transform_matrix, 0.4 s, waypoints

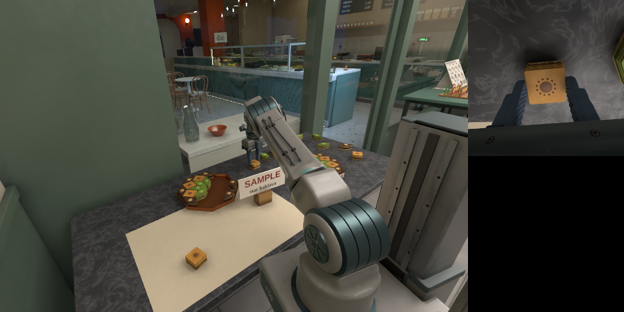R -60 -684 898, 0 0 -100, -94 -35 0, 44. Base. Camera 331 231 1415, -27 -86 -44, -94 33 -6
matrix: 0.350 -0.937 -0.002 -0.060 -0.937 -0.350 0.001 -0.684 -0.002 0.002 -1.000 0.898; gripper: 0.044
base: 0.000 0.000 0.000

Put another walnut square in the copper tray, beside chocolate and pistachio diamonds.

matrix: 0.342 -0.940 -0.002 -0.035 -0.940 -0.342 0.001 -0.678 -0.002 0.002 -1.000 0.934; gripper: 0.040
